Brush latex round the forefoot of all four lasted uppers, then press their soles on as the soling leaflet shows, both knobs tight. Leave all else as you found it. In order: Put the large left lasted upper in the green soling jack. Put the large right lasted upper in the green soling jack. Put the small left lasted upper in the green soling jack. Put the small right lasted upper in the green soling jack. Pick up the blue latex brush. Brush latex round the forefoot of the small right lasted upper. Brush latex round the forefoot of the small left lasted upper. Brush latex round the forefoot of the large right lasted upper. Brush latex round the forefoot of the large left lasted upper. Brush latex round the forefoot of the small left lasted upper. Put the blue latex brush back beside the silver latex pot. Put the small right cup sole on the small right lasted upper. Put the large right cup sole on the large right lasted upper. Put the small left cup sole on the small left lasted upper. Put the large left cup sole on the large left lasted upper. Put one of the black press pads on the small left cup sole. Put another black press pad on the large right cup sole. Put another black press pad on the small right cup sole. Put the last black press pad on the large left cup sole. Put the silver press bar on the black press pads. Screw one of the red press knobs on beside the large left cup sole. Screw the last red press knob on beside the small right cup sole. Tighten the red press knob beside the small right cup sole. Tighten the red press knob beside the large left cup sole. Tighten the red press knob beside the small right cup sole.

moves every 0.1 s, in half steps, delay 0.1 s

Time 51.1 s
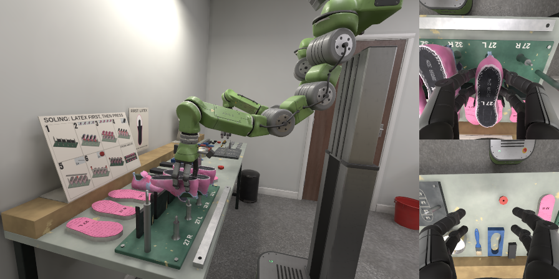C511 R531555562500600500476500403083t518450646i518550646m482550646r482450646e602513537 L484574405494600502475500403032t519524646i518476646m482471646r482523646e563517421

hold
R503500502 L501496503
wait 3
L499504502499498497500
L497510501498496495500
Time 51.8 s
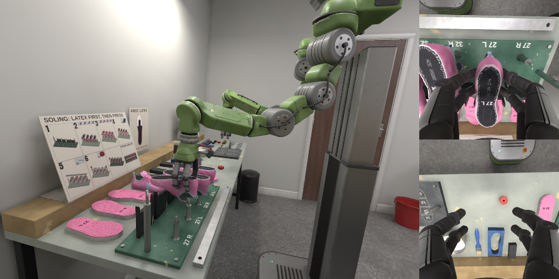C511 R531555562500600500476500403083t518450646i518550646m482550646r482450646e602513537 L484574405494600502475500403032t519524646i518476646m482471646r482523646e562517421

L496514503
L499514502499498497500
L500508500
L502500501
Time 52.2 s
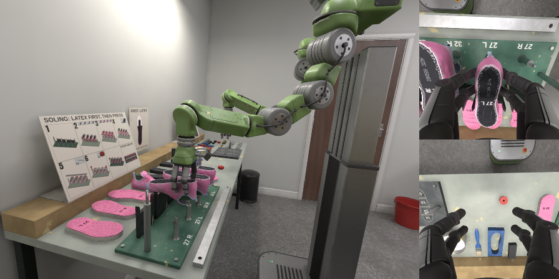C511 R531555562500600500476500403083t518450646i518550646m482550646r482450646e602513537 L482577405498600501477501403032t519524646i518476646m482471646r482522646e560516421

Li500515496m500515495r500485495
hold
hold
hold
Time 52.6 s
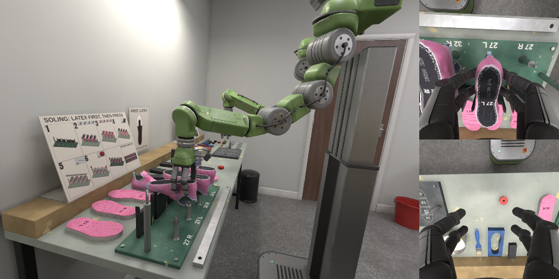C511 R532555562500600500476500403083t518450646i518550646m482550646r482450646e602513537 L483577405498600501477501403032t519524646i518476646m482471646r482522646e560516421

L502498501t499491497i500511497m500512497r500489496
Lt499493498i500509498m500509498r500492497
L503500499t500494498i500507499m500507498r500493498
Lt500495499i500505500m500506499r500495499
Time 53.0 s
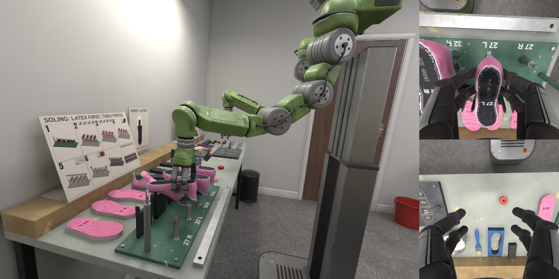C511 R532555562500600500476500403083t518450646i518550646m482550646r482450646e602513537 L483578405498600501477500403033t518525646i518475646m482470646r482523646e560516421

L502500497i500505499m500505499r500495499
Lt500496499r500496499
L503500499t500496499i500505499m500505499
L503500502r500496499
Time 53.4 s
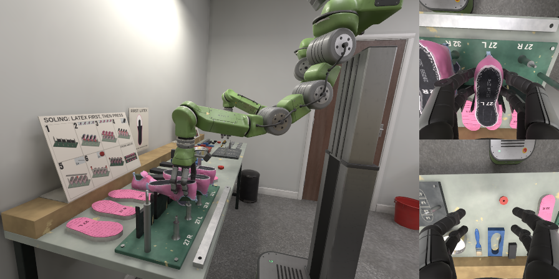C511 R532555562500600500476500403083t518450646i518550646m482550646r482450646e602513537 L483578405498600501477501403035t518525646i518474647m482469646r482524647e560516420

L505500503t500497499m500505499r500497499
L505500503
Li500505499
L506502501
L505502498
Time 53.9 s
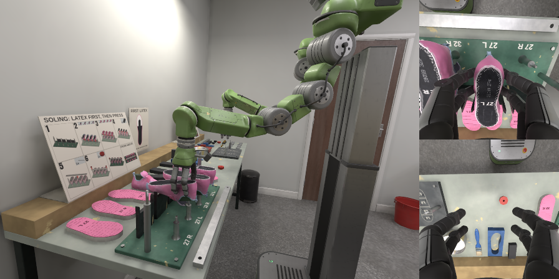C511 R531555562500600500476500403083t518450646i518550646m482550646r482450646e602513537 L483578405498600501477500403037t518526646i518473647m482469646r482525647e560517421

hold
L505502498
L507504499501498503500
L508506498
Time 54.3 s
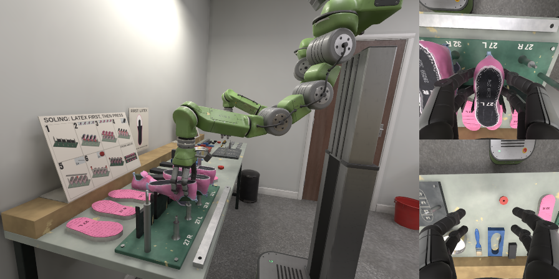C511 R532555562500600500476500403083t518450646i518550646m482550646r482450646e602513537 L483578405497600501477500403037t518526646i518473647m482468646r482525647e561517421

L510508499502500505500
L508506498502500508500
L510508499503500511500
L507510499503500511500
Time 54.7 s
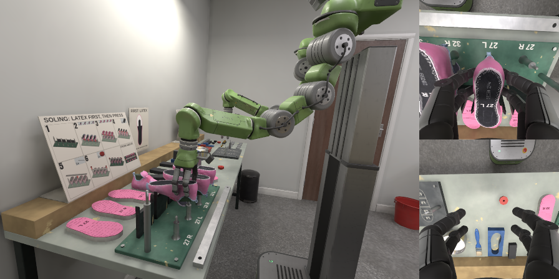C511 R532555562500600500476500403083t518450646i518550646m482550646r482450646e602513537 L484579405493600502477501403036t518526646i518474647m482468646r482525646e565519421

L507510499503500511500
L507508499503500511500
L507508499501500510500
L504506500501500507500
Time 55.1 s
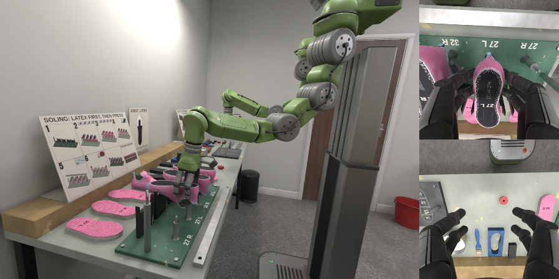C511 R532555562500600500476500403083t518450646i518550646m482550646r482450646e602513537 L485581405485599504477501403036t518526646i518473647m482468646r482525647e569522421

L504506500502500505500
hold
hold
hold
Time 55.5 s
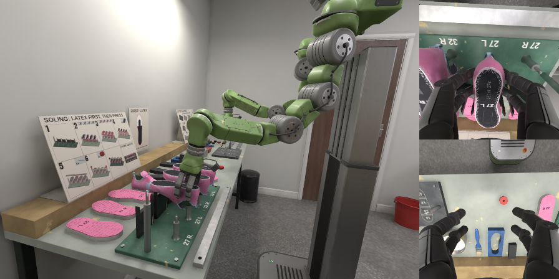C511 R532555562500600500476500403083t518450646i518550646m482550646r482450646e602513537 L485582405482598505477501403036t518526646i518473647m482468646r482525646e571523421

L502502501t500498500i500502500m500502500r500498500
Lt500501500i500501500m500501500r500499500
L502502501i500499500m500499500r500501500
Lt500502500i500498500m500498500r500502500
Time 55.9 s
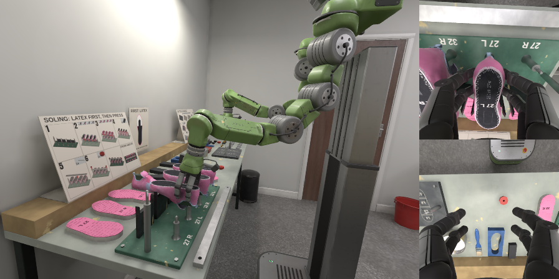C511 R532555562500600500476500403083t518450646i518550646m482550646r482450646e602513537 L485582405482598505477501403038t518527646i518473647m482468646r482526647e571523421

Lt500502500i500497500m500497500r500502500
L500492500t500503500i500497500m500497500r500503500
L502464501500498500500t500508500i500491500m500492500r500510500
L503434504500494500500t500513500i500486499m500487500r500515500
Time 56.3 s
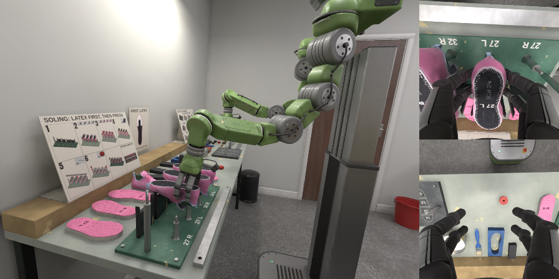C511 R531555562500600500476500403083t518450646i518550646m482550646r482450646e602513537 L485580405482598505477501403047t518532647i518468647m482463646r482531647e571523421

L503420520501474498500t500518500i500481499m500483500r500518500
L500424537500450496500t500519500i500481499m500481500r500519500
L500446550501432494500t500518500i500482500m500481500r500519500
L499468555503424495500t500516500i500484500m500483500r500517499
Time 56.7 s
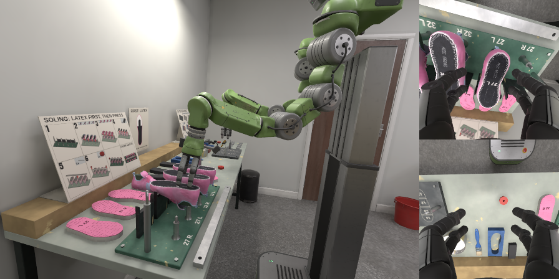C511 R532555562500600500476500403083t518450646i518550646m482550646r482450646e602513537 L485566411483599500508501400092t518554647i518446647m482442647r482553647e570519424

L502482558503422495500m500490500
L500482557502420497500m500497500
L501482556500420496500m500503500
L501484556503420495500
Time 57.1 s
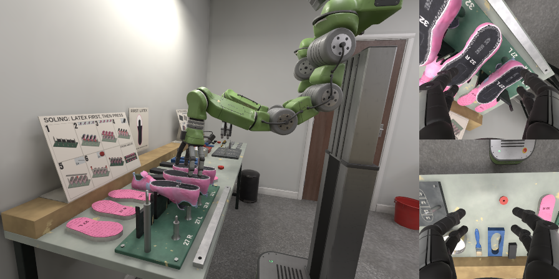C511 R531555562500600500476500403083t518450646i518550646m482550646r482450646e602513537 L485563422488599493560501420112t518564647i518436647m482433647r482563646e568515429

L501482556505420496500e476476523
L501482556504420497500e472480521
Re497502501 L498482556505420498500e477474521
L501484556505420498500
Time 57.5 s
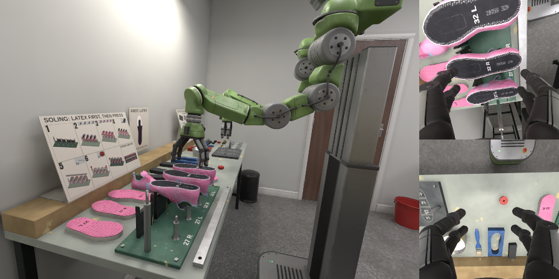C511 R532555562500600500476500403083t518450646i518550646m482550646r482450646e602513537 L484560434495599491594501465112t518564647i518436647m482436647r482564646e563511434

L502482554504420500500
L502484554506422501500
L501482556506422501500
L502482554506420501500
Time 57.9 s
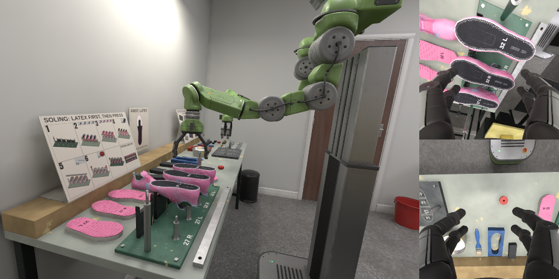C511 R532555562500600500476500403083t518450646i518550646m482550646r482450646e602513537 L484557445500600493598501520112t518564647i518436647m482436647r482564646e560504438

L501484556506420501500
L501486556506420501500
L500488553503422502500
L503492552503422502500e492488518
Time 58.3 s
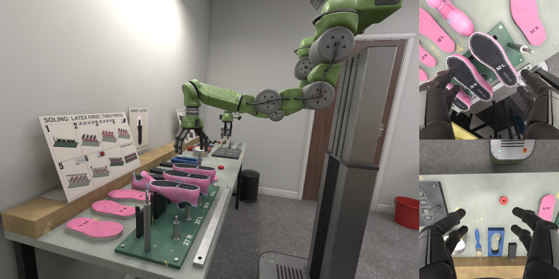C511 R532555562500600500476500403083t518450646i518550646m482550646r482450646e602513537 L484554457502600497572501570112t518564647i518436647m482436647r482564646e558498441

L502496549504426505500e496494516
L502496545504434505500
L502496533503448504500
L503498524502464501500
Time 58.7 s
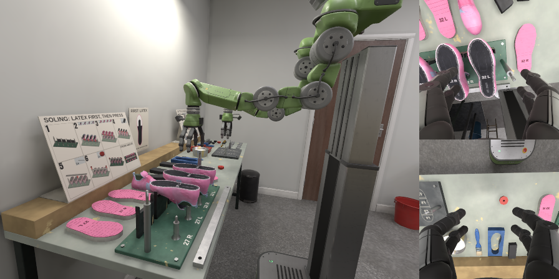C511 R532555562500600500476500403083t518450646i518550646m482550646r482450646e602513537 L484553466501600500533500594112t518564647i518436647m482436647r482564646e558496445

L502498513502480501500
hold
hold
hold
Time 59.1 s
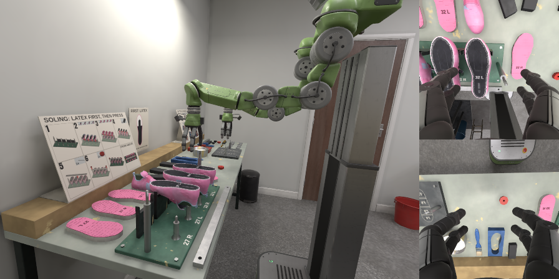C511 R532555562500600500476500403083t518450646i518550646m482550646r482450646e602513537 L484553468500600500524500597112t518564647i518436647m482436647r482564646e558496445

hold
hold
hold
L502500497
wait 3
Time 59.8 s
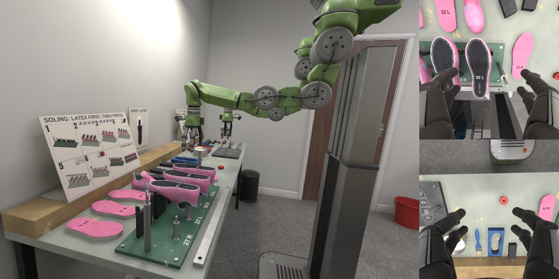C511 R532555562500600500476500403083t518450646i518550646m482550646r482450646e602513537 L484554467500600500524500597112t518564647i518436647m482436647r482564646e558496445

B502501500
B509503500
B520506500
B530510501
B539513501
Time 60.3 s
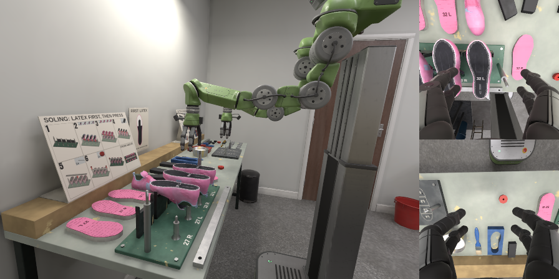C511 R528554562499600500476500403083t518450646i518550646m482550646r482450646e594513536 L480553467500600500524500597112t518564647i518436647m482436647r482564646e550496445

B545515501
B550516501
B550516501
B549516501
